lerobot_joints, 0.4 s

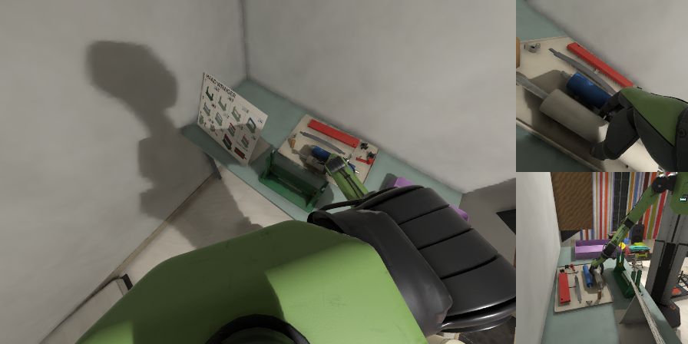R joints -9 33 81 -51 64, 391 -469 31, 0 0 -100, 62 -79 0, 42, tips 15 18 125, 24 75 126, 6 75 125, -10 40 66. Torso joints 836. Base. Camera 109 -19 810, 42 -13 -90, -29 -96 0
{"j1.pos": -9.3, "j2.pos": 33.1, "j3.pos": 80.5, "j4.pos": -50.6, "j5.pos": 63.5, "grip.pos": 44, "thumb_x.pos": 15.2, "thumb_y.pos": 18.0, "thumb_z.pos": 124.7, "index_x.pos": 23.8, "index_y.pos": 74.9, "index_z.pos": 125.7, "middle_x.pos": 6.3, "middle_y.pos": 75.0, "middle_z.pos": 125.4, "ring_x.pos": -9.7, "ring_y.pos": 39.9, "ring_z.pos": 66.0, "t1.pos": 835.6, "forward.pos": 0.0, "left.pos": 0.0, "turn_left.pos": 0.0}

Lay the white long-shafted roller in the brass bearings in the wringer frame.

{"j1.pos": -9.3, "j2.pos": 33.0, "j3.pos": 80.6, "j4.pos": -50.7, "j5.pos": 63.5, "grip.pos": 25, "thumb_x.pos": 17.1, "thumb_y.pos": 45.1, "thumb_z.pos": 117.8, "index_x.pos": 21.9, "index_y.pos": 60.2, "index_z.pos": 123.0, "middle_x.pos": 6.3, "middle_y.pos": 61.6, "middle_z.pos": 121.6, "ring_x.pos": -9.8, "ring_y.pos": 39.9, "ring_z.pos": 63.0, "t1.pos": 835.7, "forward.pos": 0.0, "left.pos": 0.0, "turn_left.pos": 0.0}
